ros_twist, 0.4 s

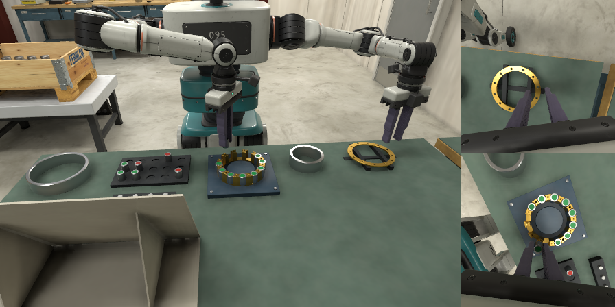R 314 16 956, 0 -1 -100, 88 -47 0, 21. L 277 546 928, 0 0 -100, -28 96 0, 34. Base. Camera 1078 24 1405, -84 1 -55, 2 100 -2

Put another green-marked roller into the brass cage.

right_twist: {linear: {x: -0.012, y: 0.155, z: -0.004}, angular: {x: 0.00, y: 0.00, z: 0.00}}
right_gripper: {position: 0.000}
left_twist: {linear: {x: 0.000, y: 0.000, z: 0.000}, angular: {x: 0.00, y: 0.00, z: 0.00}}
left_gripper: {position: 0.034}
cmd_vel: {linear: {x: 0.000, y: 0.000}, angular: {z: 0.000}}
